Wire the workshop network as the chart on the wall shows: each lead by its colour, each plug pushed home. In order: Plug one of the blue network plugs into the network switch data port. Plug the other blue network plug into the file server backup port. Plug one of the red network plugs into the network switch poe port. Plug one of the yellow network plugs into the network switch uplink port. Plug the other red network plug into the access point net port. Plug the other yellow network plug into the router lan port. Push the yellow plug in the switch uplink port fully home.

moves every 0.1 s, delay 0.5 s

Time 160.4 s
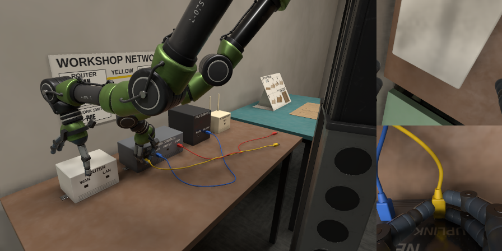C520 R457613457500600510434507425009t500487644i512513646m488512646e522520446 L403590415470594516584534457126t500575645i512426647m488426647e482524375

hold
hold
R492499506
R494499504
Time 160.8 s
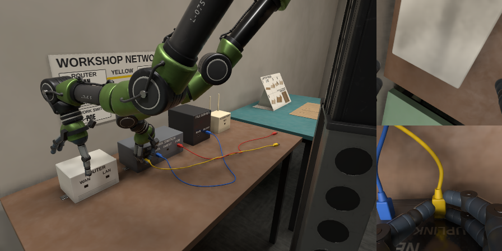C520 R457613457501600509435508425008t500487644i512513646m488512646e521520446 L403590415470594516584534458126t500575645i512426647m488426647e482524376

R496499503
R498499501
R499499500
R501499500
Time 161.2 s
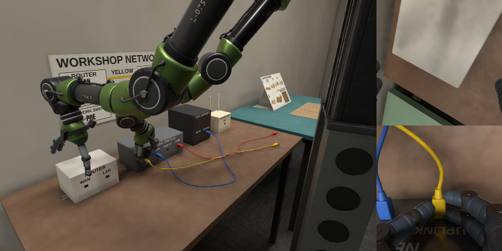C520 R457613457501600509435507424008t500487644i512513646m488512646e521520446 L403590415470594516584534458126t500575645i512426647m488426647e482524376

R502499499
R503499499
R502499498500500500500
hold
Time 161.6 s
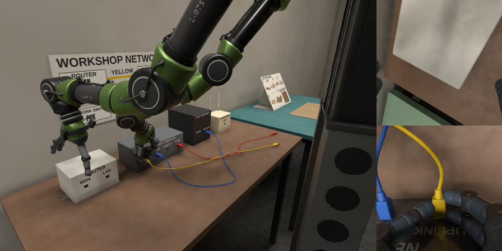C520 R457613457500600510434507425008t500487644i512513646m488512646e523521446 L403591415470594516584534457126t500575645i512426647m488426647e482524376

hold
hold
R503499498
hold
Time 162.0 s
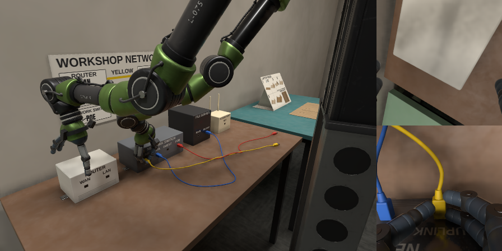C520 R457613457499599510434507425008t500487644i512513646m488512646e524522446 L403591416470594516584534457126t500575645i512426647m488426647e482524376

R504499498
hold
R504499497
hold
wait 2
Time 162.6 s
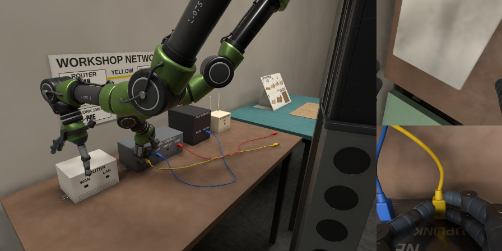C520 R457613457499599510434507425008t500487644i512513646m488512646e524522446 L403591416470594516584534457126t500575645i512426647m488426647e482524375

R504499498t500514494i500489496m500489496
R503499499t500499500i500499500m500499500
Rt500499500i500501500m500501500
Rt500498500i500502500m500503500
Rt500497500i500504500m500504500
Rt500496500i500505500m500506500
Rt500495500i500505500
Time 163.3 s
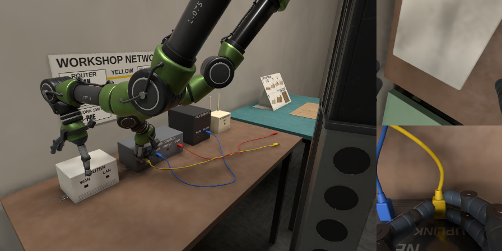C520 R457613457499599510434507425010t500486644i512513646m488513646e525522446 L403591416470594516584534457126t500575645i512426647m488426647e483524375

Rt500497501
Rt500498501m500502500
hold
R502498499t500499500
